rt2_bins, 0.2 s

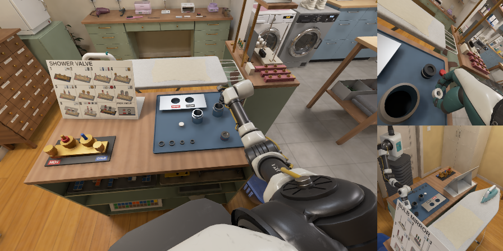R 546 -536 34, 1 1 -100, 77 -63 0, 21, tips 15 30 124, 24 65 125, 6 65 125, -10 40 58, -21 40 53. Base. Head -25 50. Camera 66 -38 642, 57 -27 -77, -42 -91 0

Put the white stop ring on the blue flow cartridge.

0 128 128 158 128 128 128 240 128 129 128 128 127 128 128 128 128 128 129 127 128 128 128 128 128 128 128 128
